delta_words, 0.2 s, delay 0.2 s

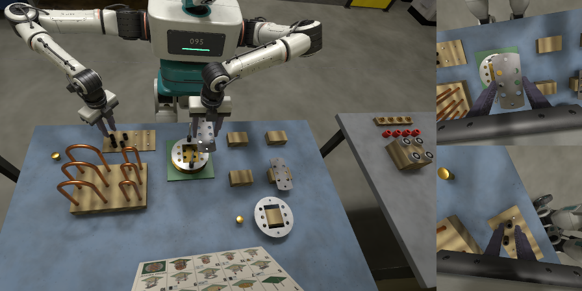R -319 802 539, 0 100 0, 49 0 87, 27. L 53 677 481, -1 100 0, 99 0 14, 64. Base. Camera 872, 12 84 53, 99 -15 0

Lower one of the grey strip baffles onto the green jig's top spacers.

R right 0 L left 40 down 2 near 5 tipaway 0 close 12 B500500500
